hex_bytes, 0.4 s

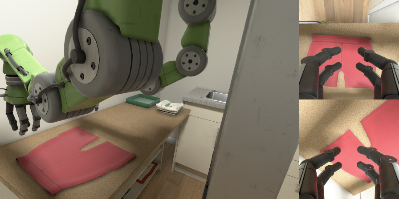R -261 280 743, -3 100 2, 38 3 -92, 32, tips 18 -24 146, 18 24 147, -18 24 147, -18 -24 147. L -404 283 493, 0 100 0, -87 0 50, 31, tips 18 24 147, 18 -23 146, -18 -23 146, -18 23 146. Base. Camera 466, 3 28 96, 100 -10 0

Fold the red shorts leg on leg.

62755083C7BA80A50CBFA8008008008008008008008008008008008007AE9CE81B7FB804828BE5800800800800800800800800800800800800800800800
